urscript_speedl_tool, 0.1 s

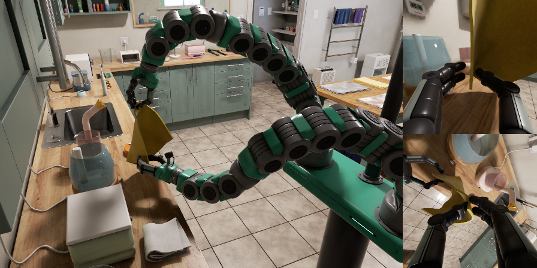R -236 361 976, -40 90 16, -86 -43 29, 0, tips 0 -8 146, 12 6 149, -12 10 146. L -222 560 924, -83 -12 55, 54 9 84, 17, tips 0 18 145, 12 -16 147, -12 -16 147. Camera 1527, -1 44 90, 100 1 0

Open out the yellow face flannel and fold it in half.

speedl(in_tool([0.001, 0.000, 0.000, 0.00, 0.00, 0.00]), a=5) # right
rq_move(255) # right
set_thumb([0.000, 0.000, 0.000]) # right
set_index([0.000, 0.000, 0.000]) # right
set_middle([0.000, 0.000, 0.000]) # right
speedl(in_tool([0.000, 0.000, 0.000, 0.00, 0.00, 0.00]), a=5) # left
rq_move(237) # left
set_thumb([0.000, -0.012, 0.000]) # left
set_index([0.000, 0.014, 0.000]) # left
set_middle([0.000, 0.014, 0.000]) # left
